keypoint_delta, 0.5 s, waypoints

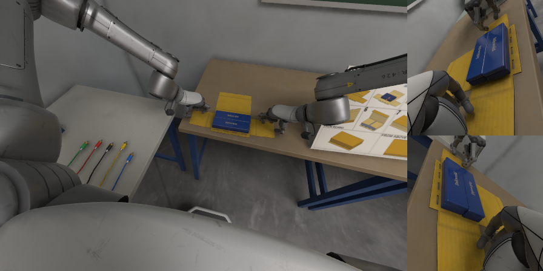R 288 502 389, 2 99 15, -73 -9 67, 30, tips 14 18 123, 17 81 123, 7 47 81, -11 44 72. L -31 502 461, 5 99 14, -95 9 -30, 30, tips 14 -18 122, 17 -81 123, 7 -47 81, -11 -44 72. Base. Camera 509, 0 83 56, 100 0 0

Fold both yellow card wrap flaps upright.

R494473501489499510510502491t501505500i500500500m500500500r500500499 L506474498514499504488501496t501496499i500500500m500500499r500500500 B500500500
